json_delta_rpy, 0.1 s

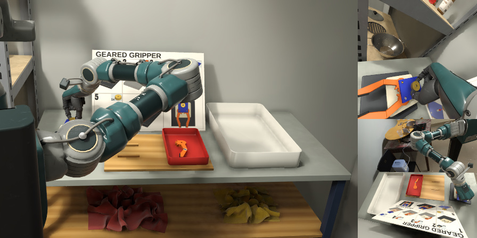R 563 -277 82, 1 -1 -100, 93 37 1, 13, tips 15 28 124, 15 67 125, 7 45 64, -10 42 57, -22 42 52. Base. Camera -683 12 656, 80 -44 -41, -46 -89 7

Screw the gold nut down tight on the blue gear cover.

{"arm": {"grip": 0.15, "thumb": {"thumb_x": -0.1, "thumb_y": -1.3, "thumb_z": 0.0}, "index": {"index_x": 0.0, "index_y": 1.2, "index_z": 0.0}, "little": {"little_x": -0.4, "little_y": -0.2, "little_z": -1.1}}}
